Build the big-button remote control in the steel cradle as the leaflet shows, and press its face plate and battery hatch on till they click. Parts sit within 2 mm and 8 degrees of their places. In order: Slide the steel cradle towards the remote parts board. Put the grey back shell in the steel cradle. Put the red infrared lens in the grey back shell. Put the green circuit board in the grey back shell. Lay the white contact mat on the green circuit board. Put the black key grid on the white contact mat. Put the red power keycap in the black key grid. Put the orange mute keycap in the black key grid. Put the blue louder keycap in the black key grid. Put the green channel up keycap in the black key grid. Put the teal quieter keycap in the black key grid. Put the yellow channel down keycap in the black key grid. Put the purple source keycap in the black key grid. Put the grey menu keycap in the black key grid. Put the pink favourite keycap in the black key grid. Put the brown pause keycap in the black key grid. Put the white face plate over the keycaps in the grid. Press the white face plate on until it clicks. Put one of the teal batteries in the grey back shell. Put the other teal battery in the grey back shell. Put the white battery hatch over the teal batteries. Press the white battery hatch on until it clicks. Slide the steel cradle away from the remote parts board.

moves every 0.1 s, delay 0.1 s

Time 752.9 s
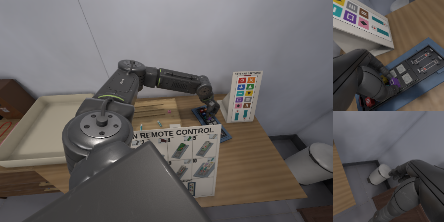C550 R615554268500600500580500560080t513490603i518589604m503589605r489590602l476588586e605521178 L557634357488596476409480464005t513473604i513450605m506462553r492464547l482465543e469568351 E553549

L500500500501499500500
L500500500502498500500
L500501499
L500502499503497501500
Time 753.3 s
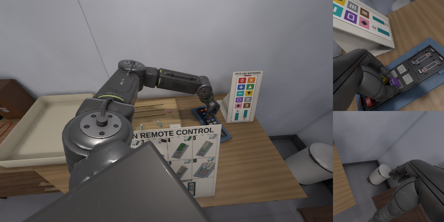C550 R615554268500600500580500560080t513490603i518589604m503589605r489590602l476588586e605521178 L557635358489597477409481463005t513473604i513450605m506462553r492464547l482465543e469568351 E553549

L500504499503497501500
L500507499
L500508499
L500509499
